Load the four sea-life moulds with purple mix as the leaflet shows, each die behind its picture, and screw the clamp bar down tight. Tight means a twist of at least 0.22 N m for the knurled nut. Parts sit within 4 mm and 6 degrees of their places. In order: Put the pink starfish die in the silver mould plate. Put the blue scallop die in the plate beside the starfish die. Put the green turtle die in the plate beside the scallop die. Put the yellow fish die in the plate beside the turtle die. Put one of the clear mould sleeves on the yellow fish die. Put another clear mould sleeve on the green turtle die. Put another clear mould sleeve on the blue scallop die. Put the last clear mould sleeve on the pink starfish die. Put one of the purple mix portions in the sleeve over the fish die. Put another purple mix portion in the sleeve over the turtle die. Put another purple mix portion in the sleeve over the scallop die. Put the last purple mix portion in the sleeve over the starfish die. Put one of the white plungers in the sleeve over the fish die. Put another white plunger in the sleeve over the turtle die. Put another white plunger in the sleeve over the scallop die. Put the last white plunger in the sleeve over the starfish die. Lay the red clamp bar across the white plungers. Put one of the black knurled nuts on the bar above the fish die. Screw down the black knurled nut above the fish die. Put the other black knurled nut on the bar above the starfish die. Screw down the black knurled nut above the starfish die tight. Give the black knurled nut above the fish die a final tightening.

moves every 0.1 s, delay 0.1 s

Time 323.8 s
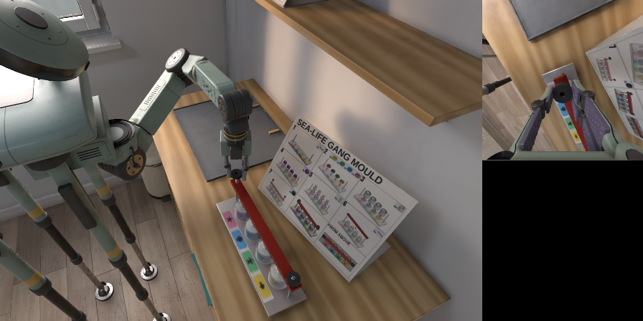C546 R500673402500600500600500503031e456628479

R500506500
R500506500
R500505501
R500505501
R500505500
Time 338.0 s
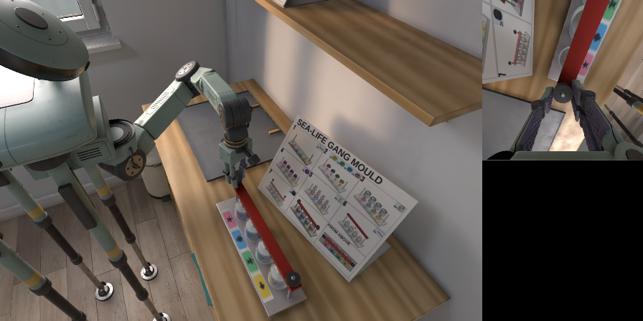C546 R500679402500600500420500440032e462640481

R499501500500561500500e499499500
R499501500500560500500e501503500
R499501500500562500500e502504500
R499501500500561500500e499498500
R499501500500560500500e498497501
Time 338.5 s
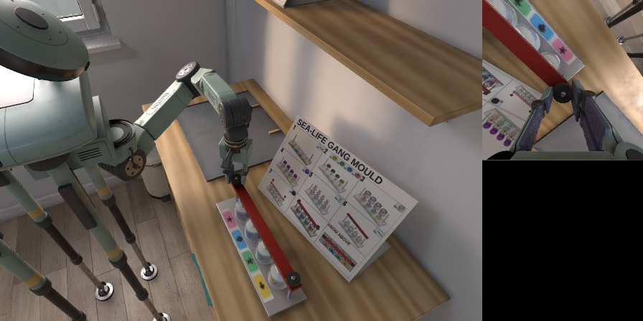C546 R500679402500600500410500544032e463641481

R499501500500560500500e500501501
R500501501500561500500e499499500
R500501501500562500500e498498500
R500501501500562499500e501504500
R500501501500562499500e501503500
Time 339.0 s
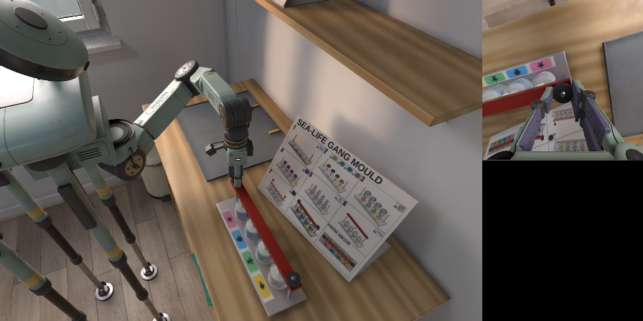C546 R500679402500600499498501600032e462640481

R500501501500561500500e505509500
R500501501500552500514
R500501501500513500511
R500501500500468500500e490483501
R500499500500444500500
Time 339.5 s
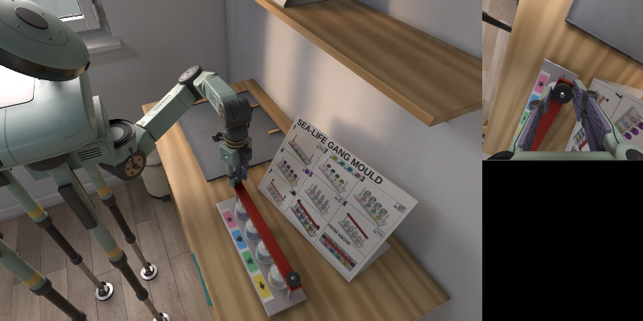C546 R500679402500600499558501581040e464644481

R500499500500440500500
R500500500500438500500e488480498
R500500500500439500500e494490499
R500500500500439500500e497496500
R501500500500440500500e500499500
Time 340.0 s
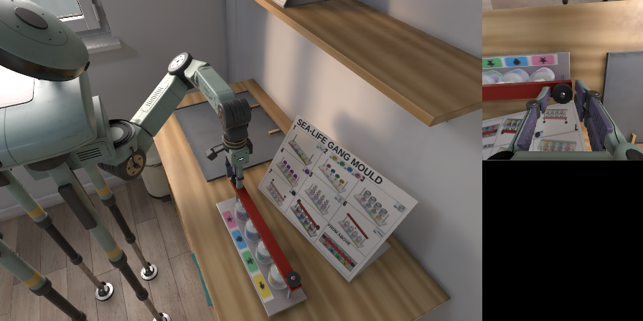C546 R500679402500600500455500589043e458633480

R500500500500439500500e501501500
R500500500499440500500e498498500
R500500500500439500500e499500501
R500500501500438500500e501501500
R500500500500440500500e500499500
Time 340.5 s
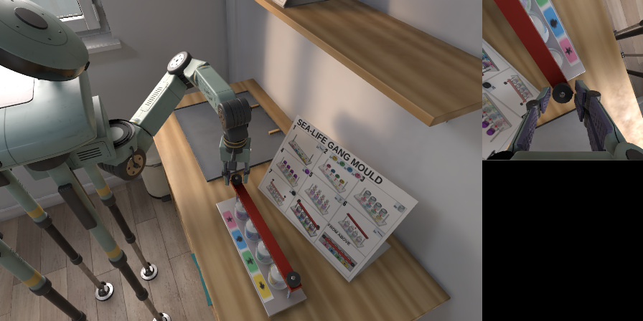C546 R500679402500600500400500500043e457632480

R500500500500440500500e500499500
R500500500500439500500e502503500
R500500500500439500500e503505500
R500500500500440500500e500500500
R500500500500439500500e499498500
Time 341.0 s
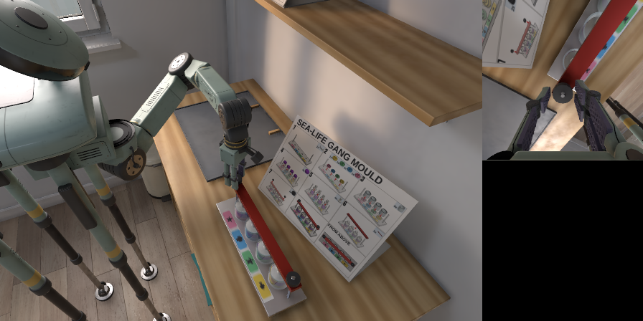C546 R500679402500600500453500412043e458633480

R500500500500439500500e501501500
R500500500500439500500e500500500
R500500500500439500500e499498499
R500500500500439500500e500500500
R500500500500439500500e501501500
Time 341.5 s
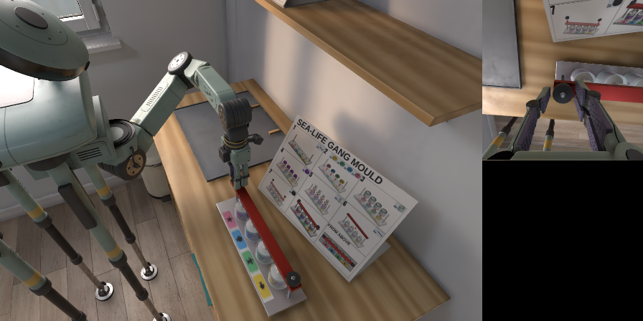C546 R500679402500600500558500419043e457632480

R500500500500440500500e498497500
R500500500500439500500e492487498
R500500500500444500500e494491499
R500500500500464500500
R500500500499485500500e501502500
